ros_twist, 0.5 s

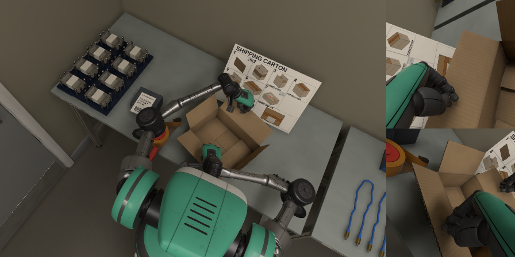R 337 67 963, 1 0 -100, 93 37 1, 0, tips 13 53 120, 21 48 125, 3 50 126, -12 48 121, -28 85 109. L 614 15 977, 0 0 -100, -42 91 0, 0, tips 12 -59 118, 19 -50 124, 3 -48 124, -11 -45 119, -26 -51 109. Base. Camera -80 20 2122, 41 12 -91, 44 -90 8

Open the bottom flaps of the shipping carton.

right_twist: {linear: {x: 0.012, y: 0.009, z: 0.024}, angular: {x: 0.00, y: 0.00, z: 0.00}}
right_gripper: {position: 0.000}
right_thumb: {thumb_x: 0.001, thumb_y: 0.018, thumb_z: -0.008}
right_index: {index_x: 0.000, index_y: -0.008, index_z: -0.003}
right_middle: {middle_x: 0.000, middle_y: -0.004, middle_z: -0.003}
right_ring: {ring_x: 0.000, ring_y: -0.003, ring_z: -0.002}
right_little: {little_x: 0.000, little_y: 0.000, little_z: 0.000}
left_twist: {linear: {x: -0.008, y: 0.010, z: 0.011}, angular: {x: 0.00, y: 0.00, z: 0.00}}
left_gripper: {position: 0.000}
left_thumb: {thumb_x: 0.000, thumb_y: 0.000, thumb_z: 0.000}
left_index: {index_x: 0.000, index_y: 0.000, index_z: 0.000}
left_middle: {middle_x: 0.000, middle_y: 0.000, middle_z: 0.000}
left_ring: {ring_x: 0.000, ring_y: 0.000, ring_z: 0.000}
left_little: {little_x: 0.000, little_y: 0.000, little_z: 0.000}
cmd_vel: {linear: {x: 0.000, y: 0.000}, angular: {z: 0.000}}
